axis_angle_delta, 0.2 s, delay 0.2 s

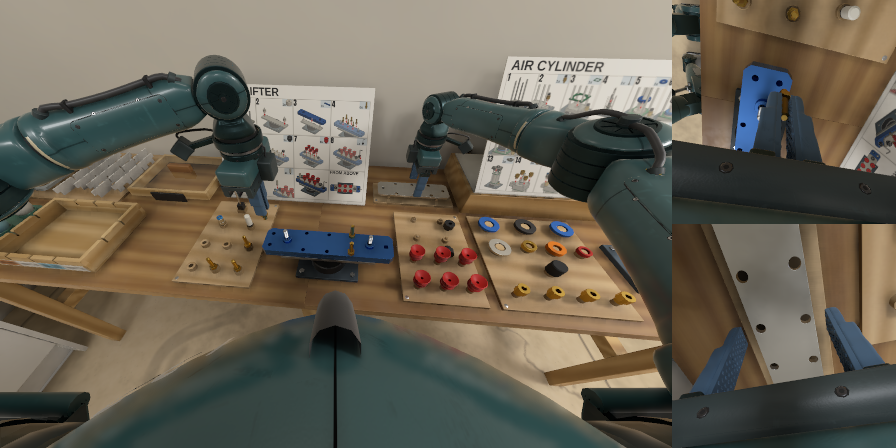R 625 -233 42, 0 0 -100, -100 10 0, 72. L 424 146 145, 0 1 -100, 100 -9 0, 7. Base. Head 0 49. Camera 108 0 454, 66 0 -75, 0 -100 0

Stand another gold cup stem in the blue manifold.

right position: 0.0 0.0 0.0
left position: -0.6 -9.7 -0.2; rotation: -0.77 -0.64 0.03 0.7; gripper: 0.0
